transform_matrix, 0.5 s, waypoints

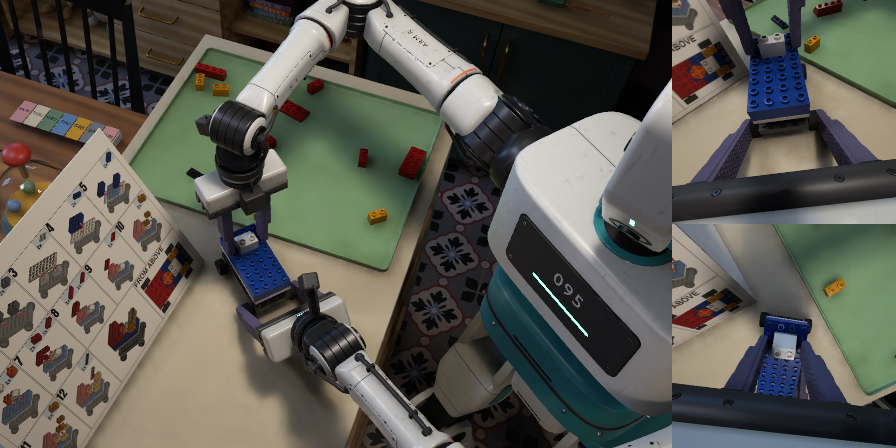R 371 -414 95, 0 0 -100, -100 1 0, 48. L 372 -330 20, -1 -77 -64, -100 1 0, 89. Base. Camera 658 230 1110, -34 -48 -81, -85 52 5
right matrix: -0.013 -1.000 0.001 0.371 -1.000 0.013 0.002 -0.414 -0.002 -0.001 -1.000 0.095; gripper: 0.048
left matrix: -0.008 -1.000 -0.008 0.372 -0.643 0.012 -0.766 -0.330 0.766 -0.001 -0.643 0.020; gripper: 0.089
base: 0.000 0.000 0.000

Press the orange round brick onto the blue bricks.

right matrix: -0.021 -1.000 -0.005 0.353 -1.000 0.021 -0.002 -0.438 0.003 0.005 -1.000 0.134
left matrix: -0.008 -1.000 -0.007 0.372 -0.644 0.010 -0.765 -0.330 0.765 -0.002 -0.644 0.020; gripper: 0.080
